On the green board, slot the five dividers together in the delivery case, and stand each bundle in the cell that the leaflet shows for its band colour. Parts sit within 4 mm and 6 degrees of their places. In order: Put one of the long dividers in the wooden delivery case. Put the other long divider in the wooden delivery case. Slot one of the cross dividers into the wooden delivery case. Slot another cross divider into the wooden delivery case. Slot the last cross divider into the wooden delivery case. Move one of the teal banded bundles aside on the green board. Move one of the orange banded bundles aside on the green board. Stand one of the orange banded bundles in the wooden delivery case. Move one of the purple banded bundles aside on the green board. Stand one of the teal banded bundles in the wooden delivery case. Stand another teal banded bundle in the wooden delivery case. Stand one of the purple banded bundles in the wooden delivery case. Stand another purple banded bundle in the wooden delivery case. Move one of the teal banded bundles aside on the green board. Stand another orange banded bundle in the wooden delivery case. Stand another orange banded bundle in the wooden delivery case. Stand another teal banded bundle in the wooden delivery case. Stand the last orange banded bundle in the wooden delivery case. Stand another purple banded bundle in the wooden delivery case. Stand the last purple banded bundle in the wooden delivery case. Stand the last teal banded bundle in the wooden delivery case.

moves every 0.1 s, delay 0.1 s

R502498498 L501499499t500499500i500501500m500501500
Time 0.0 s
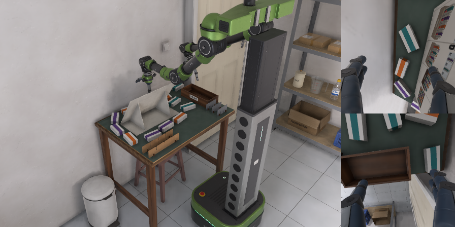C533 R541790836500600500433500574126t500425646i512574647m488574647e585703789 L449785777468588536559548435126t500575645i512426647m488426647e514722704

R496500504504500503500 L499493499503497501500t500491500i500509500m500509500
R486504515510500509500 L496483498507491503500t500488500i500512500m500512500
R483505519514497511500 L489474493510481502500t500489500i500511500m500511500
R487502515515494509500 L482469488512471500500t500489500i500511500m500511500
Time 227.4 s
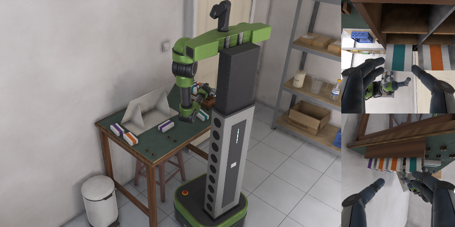C533 R604795827415547474539522411057t500462646i512537647m488537647e621777747 L583804803561550562432493573055t500536645i512464646m488463647e526779676

L494475498
L495480498t500501500
Li500499500
Lt500502500
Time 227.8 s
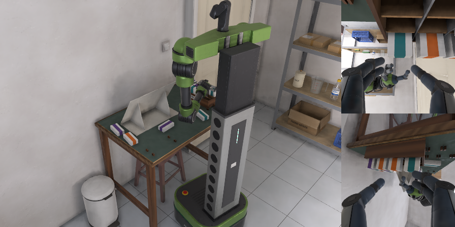C533 R604795826415547474539522411057t500462646i512537647m488537647e621777747 L582797803561550561433493574055t500536645i512464646m488463647e526779676

Lt500501501
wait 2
R500497499 L500498499
R500493499e500495501 L500494499e500495501
R500487499e500488501 L500487499e500488501
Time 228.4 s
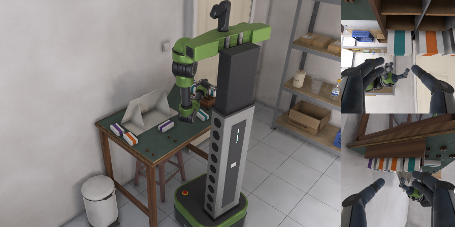C533 R604795827415547474539522411057t500462646i512537647m488537647e621777747 L582796803562550561433493574057t500537646i512463646m488463647e526779676

R500480498e500480500 L500480498e500480501
R500473498e500475500 L500473498e500475501
R500467498e500473501 L500467498e501473501
R500466498e500473501 L500466499e501472502
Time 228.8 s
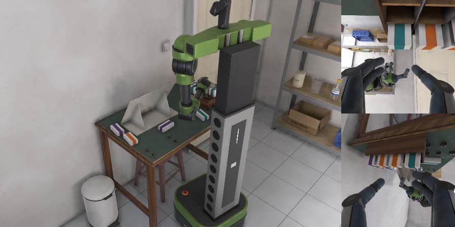C533 R604789827415547474539522411057t500462646i512537647m488537647e621772747 L582791803562550561433493574057t500537646i512463646m488463647e526774676

R499468499e500473501 L500468499e501473502
R499472499e500473501 L499472499e500473501
R499473499e500473501 L499473499e500473500
R500472498e500473501 L499472499e500473500
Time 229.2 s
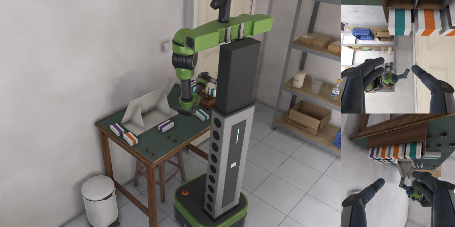C533 R604778827415547474539522411057t500462646i512537647m488537647e621761747 L582779803562550561433493574057t500537646i512463646m488463647e526763677

R500473498e500473500 L500473498e500473501
R500472498e500473501 L500472498e500473501
R500472499e500473501 L500472498e500473501
R500472499e500473501 L500472499e500473501
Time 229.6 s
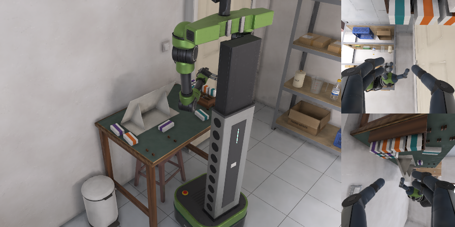C533 R604770826415547474539522411057t500462646i512537647m488537647e621755747 L582772803562550561433493574057t500537646i512463646m488463647e526757677

R500472499e500473501 L500473499e500473501
R500474498e500473500 L500474499e500473501
R500474498e500473500 L500474498e500473500
R499472498e500473500 L500472498e500473500
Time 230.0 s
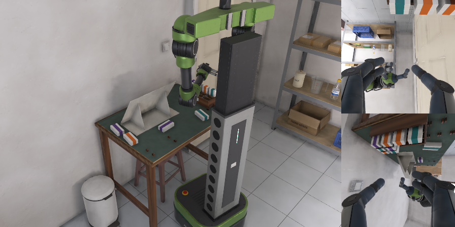C533 R604760827415547474539522411057t500462646i512537647m488537647e621744747 L582762803562550561433493574057t500537646i512463646m488463647e526746677

R499472498e500473501 L500472498e500473500
R499474499e500473501 L499474498e500473501
R500480499e500474500 L499480499e500474500
R500487499e500481501 L499487499e500481500
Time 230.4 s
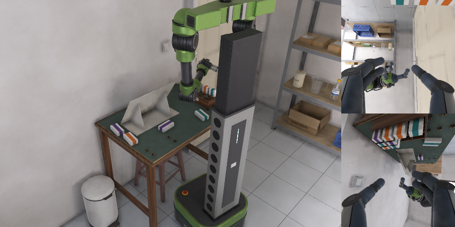C533 R604752827415547474539522411057t500462646i512537647m488537647e621735747 L582753803562550561433493574057t500537646i512463646m488463647e526737676

hold
hold
hold
hold
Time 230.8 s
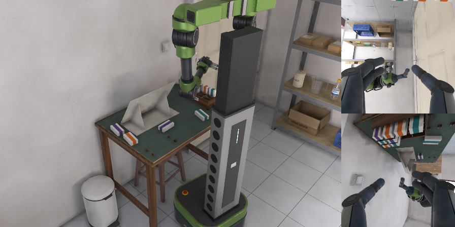C533 R604750827415547474539522411057t500462646i512537647m488537647e621732747 L582751803562550561433493574057t500537646i512463646m488463647e526734676

L492481499504499503500t500506500i500494500m500494500
L483462500509498507500
L471444500513495511500
L461435500515493513500
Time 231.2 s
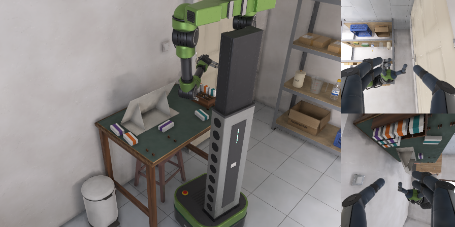C533 R604750827415547474539522411057t500462646i512537647m488537647e621732747 L577742804557549566432484571067t500542646i512458646m488458647e526735675

L453431498516491514500
L447431496515490515500t500501500
L443434492514488516500
L441437488513486517500
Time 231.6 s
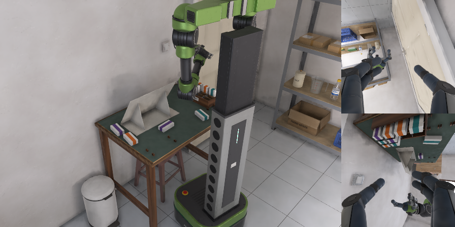C533 R604750827415547474539522411057t500462646i512537647m488537647e621732747 L563723803544546577430464561068t500543646i512458646m488458647e524735674

L438442484511484519500
L436445480510483520500
L434451475507481521500
L433457470504479522500
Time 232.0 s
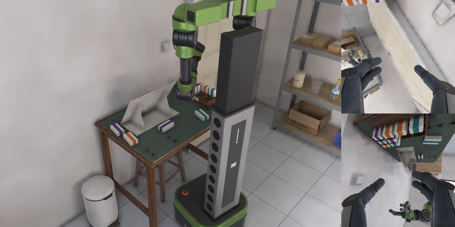C533 R604750827415547474539522411057t500462646i512537647m488537647e621732747 L540702798517542589432440541069t500543646i512458646m488458647e522735671

L432465465501477523500
L432472461498476524500
L432481456494474524500
L434488453491473523500
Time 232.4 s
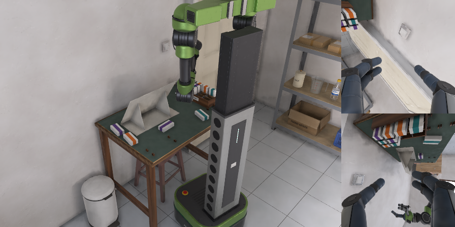C533 R604750827415547474539522411057t500462646i512537647m488537647e621732747 L519692788487542590440425527069t500543646i512458646m488458647e521736668

L436497449488473521500
L439505447485473520500
L442514445482473518500
L445520444480473516500
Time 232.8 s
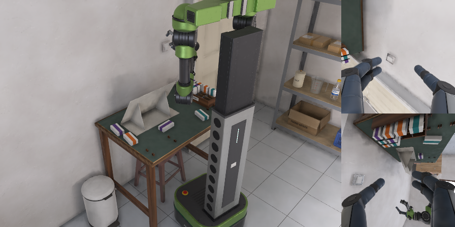C533 R604750827415547474539522411057t500462646i512537647m488537647e621732747 L495692770448547571453415522069t500543646i512458646m488458647e520736660

L448527443478473514500
L451532443477473512500
L454538442476473509500
L456542442476473505500
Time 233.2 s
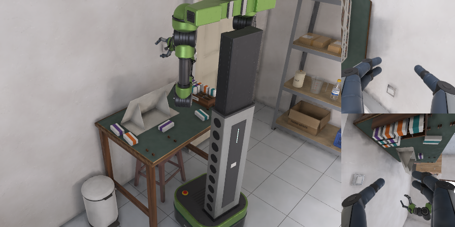C533 R604750827415547474539522411057t500462646i512537647m488537647e621732747 L478702751424552539458415530069t500543646i512458646m488458647e518735652

L459547442477474501500
L461550443480474498500
L463553444483474494500
L465556444487473491500
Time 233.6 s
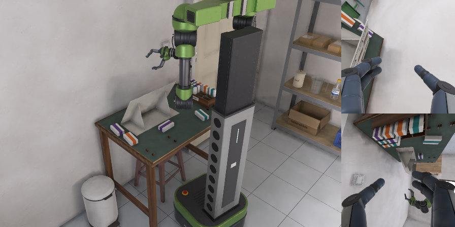C533 R604750827415547474539522411057t500462646i512537647m488537647e621732747 L466715734418557508449422536069t500543646i512458646m488458647e519735646

L467557445493472487500
L469558446498471484500
L472557448505470482500
L476553453510471482500
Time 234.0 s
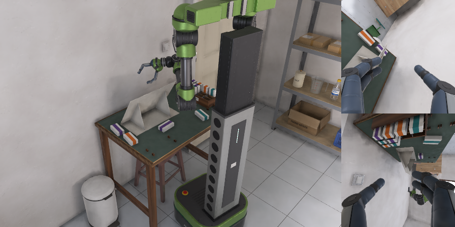C533 R604750827415547474539522411057t500462646i512537647m488537647e621732747 L455736714432569477427434519069t500543646i512458646m488458647e524734643

L485538466510478486500
L492521481
hold
R500499498
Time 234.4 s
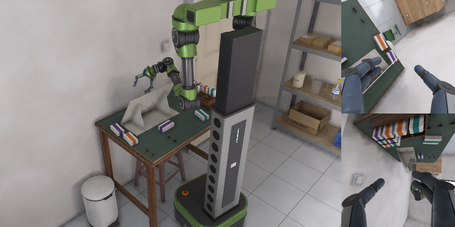C533 R604750827415547474539522411057t500462646i512537647m488537647e621732747 L451746705446579471418443499069t500543646i512458646m488458647e526734644

hold
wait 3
L500501499
hold
hold
